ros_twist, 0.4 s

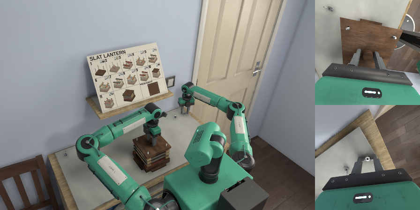R 729 -439 29, 0 0 -100, -35 -94 0, 33. L 485 5 153, -1 0 -100, -100 0 1, 42. Base. Camera -385 572 1139, 67 -46 -58, -54 -84 4

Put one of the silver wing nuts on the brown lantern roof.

right_twist: {linear: {x: 0.000, y: 0.000, z: 0.000}, angular: {x: 0.00, y: 0.00, z: 0.00}}
right_gripper: {position: 0.000}
left_twist: {linear: {x: -0.001, y: 0.003, z: 0.046}, angular: {x: 0.00, y: 0.00, z: 0.00}}
left_gripper: {position: 0.041}
cmd_vel: {linear: {x: 0.000, y: 0.000}, angular: {z: 0.000}}
